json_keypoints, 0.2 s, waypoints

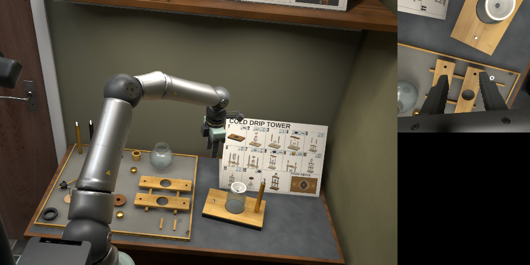R 549 -304 1038, 1 0 -100, -95 -32 -1, 40. Base. Camera -552 -232 1910, 81 -1 -59, 4 -100 8
{"arm": {"points": [548.5, -303.4, 1158.5, 578.0, -294.0, 1038.6, 520.8, -313.5, 1038.3]}, "base": [0.0, 0.0, 0.000]}

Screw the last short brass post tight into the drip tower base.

{"arm": {"points": [558.2, -272.9, 1158.5, 584.8, -258.8, 1038.4, 531.4, -287.0, 1038.5]}, "base": [0.0, -0.1, 0.000]}
